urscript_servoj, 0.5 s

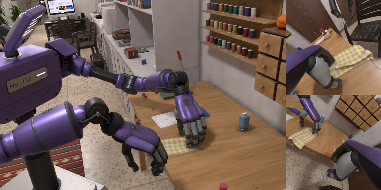R joints 94 27 -77 78 74 -65 17, 957 -111 148, 0 0 -100, 82 57 0, 50, tips 26 44 217, 37 120 219, 7 120 219, -22 121 213, -48 125 191. L joints 65 28 -35 72 63 -77 -23, 972 309 27, 1 -1 -100, -70 71 -1, 96, tips 26 -22 218, 37 -145 219, 8 -144 219, -22 -142 213, -48 -146 191. Torso joints 316. Camera 1422 -812 860, -48 77 -42, 86 50 -9
servoj([1.6366, 0.4683, -1.3352, 1.3680, 1.2834, -1.1277, 0.2939]) # right
rq_move(179) # right
set_thumb([0.026, 0.044, 0.217]) # right
set_index([0.037, 0.120, 0.219]) # right
set_middle([0.007, 0.120, 0.219]) # right
set_ring([-0.022, 0.121, 0.213]) # right
set_little([-0.048, 0.125, 0.191]) # right
servoj([1.1424, 0.4865, -0.6068, 1.2595, 1.0929, -1.3505, -0.4011]) # left
rq_move(109) # left
set_thumb([0.026, -0.022, 0.218]) # left
set_index([0.037, -0.145, 0.219]) # left
set_middle([0.008, -0.144, 0.219]) # left
set_ring([-0.022, -0.142, 0.213]) # left
set_little([-0.048, -0.146, 0.191]) # left
set_torso([0.316])

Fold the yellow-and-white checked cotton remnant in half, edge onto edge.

set_ring([-0.021, 0.121, 0.212]) # right
set_little([-0.048, 0.124, 0.191]) # right
servoj([1.1337, 0.4985, -0.6018, 1.2732, 1.0991, -1.3573, -0.4010]) # left
rq_move(113) # left
set_thumb([0.026, -0.021, 0.218]) # left
set_index([0.037, -0.141, 0.219]) # left
set_middle([0.007, -0.142, 0.219]) # left
